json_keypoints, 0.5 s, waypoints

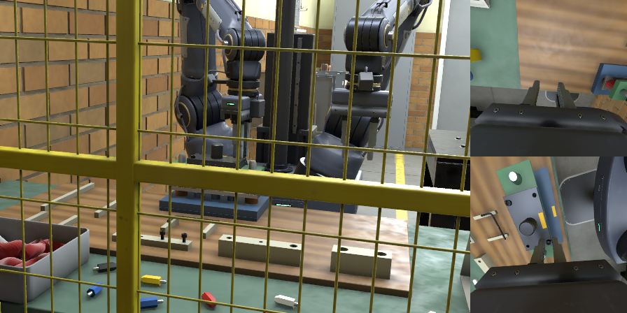R 367 -7 137, 0 0 -100, -99 17 0, 15. L 414 239 165, 0 0 -100, 0 -100 0, 37. Base. Camera 1566 296 376, -95 -25 -20, -26 96 4
{"right": {"points": [367.2, -6.9, 256.6, 384.4, -9.6, 136.6, 349.6, -3.5, 136.6]}, "left": {"points": [413.9, 239.4, 284.7, 414.3, 211.2, 164.7, 414.1, 267.7, 164.7]}, "base": [0.0, 0.0, 0.000]}

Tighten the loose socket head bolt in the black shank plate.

{"right": {"points": [367.0, -6.7, 257.1, 379.1, 6.7, 137.2, 355.8, -19.8, 137.1]}, "left": {"points": [414.2, 239.1, 284.8, 414.1, 210.8, 164.8, 414.4, 267.3, 164.8]}, "base": [0.3, 0.1, 0.000]}
